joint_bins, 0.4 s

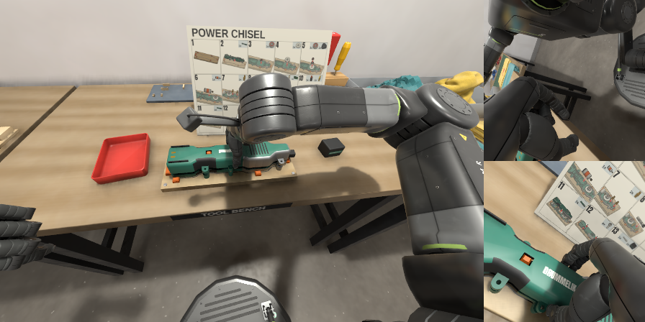R joints 109 35 -80 127 -114 97 -87, 454 -72 62, 1 7 -100, 100 -6 0, 48, tips 15 15 124, 23 79 125, 7 78 125, -11 43 56, -22 42 51. L joints 97 88 -58 128 142 -85 -81, 294 252 107, 26 -21 -94, 55 83 -3, 14, tips 15 -27 124, 16 -67 126, 6 -44 75, -10 -40 66, -21 -39 60. Torso joints 162. Base. Head -13 39. Camera 173 -17 376, 62 -17 -77, -21 -98 4

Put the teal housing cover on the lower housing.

126 128 126 128 125 127 128 88 128 128 128 128 128 128 128 128 128 128 128 128 128 128 128 128 128 128 128 128 128 128 36 128 128 128 128 128 128 128 128 128 128 128 128 128 128 128 128 128 128 128 128 128
